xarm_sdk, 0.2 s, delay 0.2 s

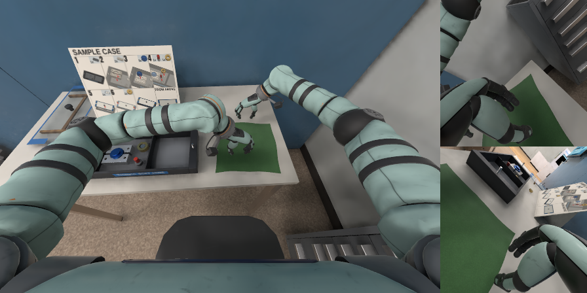R 592 -117 913, 0 0 -100, 5 100 0, 39, tips 13 13 105, 17 65 105, 3 65 105. L 373 -65 969, 0 1 -100, -16 99 1, 35, tips 13 -16 105, 18 -63 105, 4 -64 105. Base. Head 0 52. Camera 114 -1 1396, 55 0 -84, 0 -100 0
right.set_servo_cartesian([592.4, -116.8, 913.5, 179.9, -0.1, 177.1])
right.set_gripper_position(410)
right.move_thumb(12.5, 13.5, 104.5)
right.move_index(17.4, 64.9, 105.2)
right.move_middle(3.3, 65.0, 105.3)
left.set_servo_cartesian([373.1, -64.9, 969.1, 179.5, -0.1, -170.7])
left.set_gripper_position(368)
left.move_thumb(12.9, -16.1, 104.6)
left.move_index(17.8, -63.3, 105.2)
left.move_middle(3.7, -63.7, 105.3)
base.move(0.0, 0.0, 0.0)
head.move(-0.1, 51.6)

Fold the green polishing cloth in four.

right.set_servo_cartesian([591.7, -117.3, 894.4, 179.9, -0.2, 177.7])
right.set_gripper_position(398)
right.move_thumb(12.6, 15.2, 104.5)
right.move_index(18.4, 64.9, 105.2)
right.move_middle(3.6, 64.6, 105.4)
left.set_servo_cartesian([366.4, -104.4, 924.4, 180.1, -0.1, -176.9])
left.set_gripper_position(370)
left.move_thumb(12.9, -15.1, 104.6)
left.move_index(17.1, -63.4, 105.3)
left.move_middle(3.7, -63.0, 105.4)
base.move(0.0, -0.1, 0.0)
